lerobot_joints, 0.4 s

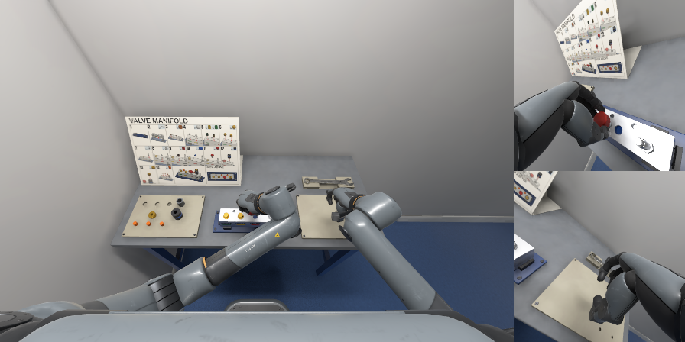R joints -19 39 -18 129 10 -63 34, 433 -270 147, -1 0 -100, 100 1 -1, 16, tips 17 24 107, 26 69 109, 6 44 75, -13 40 66. L joints 14 3 -55 91 -23 -109 106, 450 18 115, 0 0 -100, -59 -81 0, 26, tips 16 -26 123, 25 -68 125, 6 -68 125, -14 -42 56. Torso joints 868. Base. Head 0 52. Camera 126 -1 752, 62 0 -78, 0 -100 0
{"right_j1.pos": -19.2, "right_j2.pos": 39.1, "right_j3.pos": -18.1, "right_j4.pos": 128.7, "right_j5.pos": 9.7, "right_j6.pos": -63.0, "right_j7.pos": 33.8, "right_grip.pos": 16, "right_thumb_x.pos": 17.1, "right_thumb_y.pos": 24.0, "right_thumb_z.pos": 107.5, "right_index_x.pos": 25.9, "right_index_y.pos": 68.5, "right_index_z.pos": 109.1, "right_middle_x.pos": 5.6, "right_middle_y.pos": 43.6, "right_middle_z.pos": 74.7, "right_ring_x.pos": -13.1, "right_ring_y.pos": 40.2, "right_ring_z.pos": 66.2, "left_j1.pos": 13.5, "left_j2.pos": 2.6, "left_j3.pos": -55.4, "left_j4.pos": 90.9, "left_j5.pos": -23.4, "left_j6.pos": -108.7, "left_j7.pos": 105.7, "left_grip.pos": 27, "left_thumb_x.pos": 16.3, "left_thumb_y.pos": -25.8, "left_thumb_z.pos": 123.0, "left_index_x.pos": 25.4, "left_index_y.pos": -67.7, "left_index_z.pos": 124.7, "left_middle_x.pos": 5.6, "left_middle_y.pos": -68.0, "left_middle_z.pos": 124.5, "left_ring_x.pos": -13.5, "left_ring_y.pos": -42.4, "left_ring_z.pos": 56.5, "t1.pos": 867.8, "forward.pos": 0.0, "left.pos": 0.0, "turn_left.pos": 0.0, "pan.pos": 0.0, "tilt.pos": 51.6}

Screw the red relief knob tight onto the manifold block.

{"right_j1.pos": -19.3, "right_j2.pos": 39.2, "right_j3.pos": -18.0, "right_j4.pos": 128.7, "right_j5.pos": 9.8, "right_j6.pos": -62.9, "right_j7.pos": 33.8, "right_grip.pos": 17, "right_thumb_x.pos": 17.1, "right_thumb_y.pos": 23.9, "right_thumb_z.pos": 107.5, "right_index_x.pos": 26.1, "right_index_y.pos": 68.6, "right_index_z.pos": 109.1, "right_middle_x.pos": 5.6, "right_middle_y.pos": 43.6, "right_middle_z.pos": 73.9, "right_ring_x.pos": -13.3, "right_ring_y.pos": 40.2, "right_ring_z.pos": 66.3, "left_j1.pos": 14.1, "left_j2.pos": 0.2, "left_j3.pos": -55.9, "left_j4.pos": 86.2, "left_j5.pos": -23.4, "left_j6.pos": -106.8, "left_j7.pos": 108.2, "left_grip.pos": 11, "left_thumb_x.pos": 18.7, "left_thumb_y.pos": -43.4, "left_thumb_z.pos": 118.2, "left_index_x.pos": 24.5, "left_index_y.pos": -58.3, "left_index_z.pos": 122.5, "left_middle_x.pos": 5.6, "left_middle_y.pos": -58.3, "left_middle_z.pos": 121.3, "left_ring_x.pos": -13.3, "left_ring_y.pos": -41.7, "left_ring_z.pos": 56.9, "t1.pos": 867.9, "forward.pos": 0.1, "left.pos": 0.0, "turn_left.pos": 0.0, "pan.pos": 0.1, "tilt.pos": 51.5}
